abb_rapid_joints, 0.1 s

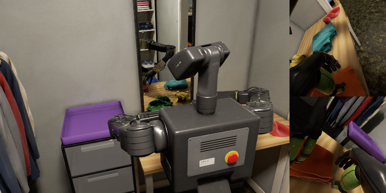R joints 79 43 -93 85 127 -51 -68, 493 -101 879, 0 20 -98, 1 98 20, 40, tips 15 19 124, 21 74 125, 4 74 125, -13 75 122, -28 77 109. L joints 69 13 -86 110 56 -64 26, 343 -120 877, -1 4 -100, -31 95 4, 40, tips 15 -20 124, 21 -74 125, 4 -74 125, -13 -74 122, -28 -77 109. Torso joints 404. Base. Camera -564 313 1580, 90 -18 -40, -22 -97 -6
T_ROB_R: MoveAbsJ [78.6,42.8,-93.2,84.5,127.5,-50.6,-67.6], vmax, fine, tool0;
T_ROB_R: g_MoveTo 40.0;
T_ROB_R: Set_thumb [14.6,19.4,124.0];
T_ROB_R: Set_index [21.1,74.4,125.3];
T_ROB_R: Set_middle [4.1,74.4,125.2];
T_ROB_R: Set_ring [-12.5,74.6,122.0];
T_ROB_R: Set_little [-27.6,77.0,109.2];
T_ROB_L: MoveAbsJ [69.4,12.9,-86.1,110.4,55.7,-64.4,26.4], vmax, fine, tool0;
T_ROB_L: g_MoveTo 39.8;
T_ROB_L: Set_thumb [14.7,-19.6,124.1];
T_ROB_L: Set_index [21.2,-74.3,125.2];
T_ROB_L: Set_middle [3.8,-74.4,125.0];
T_ROB_L: Set_ring [-12.8,-74.4,121.7];
T_ROB_L: Set_little [-27.8,-76.6,109.1];
Set_torso [404.4];
Set_base [0.0,0.0,0.0];

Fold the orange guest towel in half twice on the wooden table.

T_ROB_R: MoveAbsJ [82.3,42.8,-96.2,87.9,122.7,-45.4,-56.3], vmax, fine, tool0;
T_ROB_R: g_MoveTo 40.3;
T_ROB_R: Set_thumb [14.8,18.8,124.1];
T_ROB_R: Set_index [21.1,73.9,125.3];
T_ROB_R: Set_middle [4.1,74.5,125.2];
T_ROB_R: Set_ring [-12.5,74.7,122.0];
T_ROB_R: Set_little [-27.1,77.0,109.4];
T_ROB_L: MoveAbsJ [68.7,14.5,-84.9,114.4,50.7,-67.4,34.8], vmax, fine, tool0;
T_ROB_L: Set_thumb [14.8,-19.6,124.2];
T_ROB_L: Set_index [21.4,-74.8,125.2];
T_ROB_L: Set_middle [3.9,-74.5,125.0];
T_ROB_L: Set_ring [-12.8,-74.5,121.6];
T_ROB_L: Set_little [-27.8,-76.8,109.1];
Set_base [0.1,0.0,0.0];
